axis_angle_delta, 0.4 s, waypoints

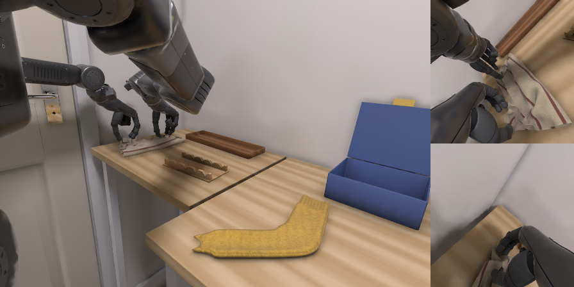R 667 -295 30, 5 5 -100, 68 -74 0, 34, tips 15 23 124, 24 71 125, 6 72 125, -10 40 67, -22 39 60. L 599 -167 42, 11 8 -99, -57 82 0, 31, tips 15 -24 124, 24 -70 125, 6 -70 125, -10 -40 66, -21 -39 60. Base. Camera -242 -285 273, 93 -22 -30, -22 -97 3

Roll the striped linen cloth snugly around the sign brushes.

right position: 0.1 0.0 -0.9; rotation: -0.92 -0.38 0.00 0.3; gripper: 3.4; thumb: 0.0 0.0 0.0; index: 0.0 0.0 0.0; middle: 0.0 0.0 0.0; ring: 0.0 0.0 0.0; little: 0.0 0.0 0.0
left position: 0.1 0.0 -0.9; rotation: -0.09 -0.98 0.17 0.2; gripper: 3.2; thumb: 0.0 0.1 0.0; index: 0.0 0.1 0.0; middle: 0.0 0.0 0.0; ring: 0.0 0.0 0.0; little: 0.0 0.0 0.0
base: 0.0 0.0 0.0
